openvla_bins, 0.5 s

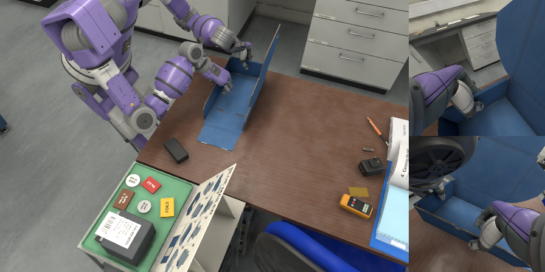R 63 -204 1349, 4 35 93, 93 32 -16, 36, tips 15 21 125, 21 72 125, 4 72 126, -13 73 122. L 191 -304 1437, 32 71 63, -49 69 -54, 4, tips 14 -26 122, 22 -45 124, 3 -44 123, -12 -44 120. Base. Camera 1771, -4 -60 -80

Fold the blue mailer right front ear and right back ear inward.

118 126 92 158 140 124 97 128 128 128 128 128 128 128 128 128 128 128 128 128 128 128 128 128 128 0 128 128 128 128 128 128 128 128 128 128 128 128 128 128 128
